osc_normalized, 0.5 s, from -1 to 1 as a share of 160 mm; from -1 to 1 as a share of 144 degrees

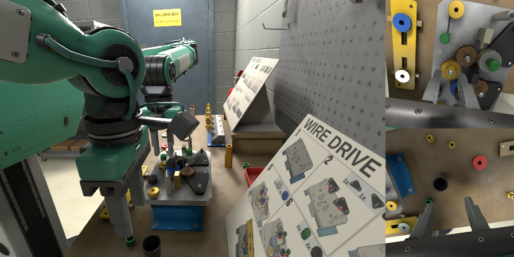R 534 -188 163, 0 0 -100, 21 -98 0, 48. L 476 56 135, 0 0 -100, 98 18 0, 27. Base. Camera 693 -383 379, -27 90 -36, 96 27 -4

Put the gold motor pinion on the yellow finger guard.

[0.001, -0.002, -0.001, 0.000, 0.000, 0.000, 0.12, 0.008, -0.002, -0.055, 0.002, 0.000, 0.004, 0.51, 0.000, 0.000, 0.000]
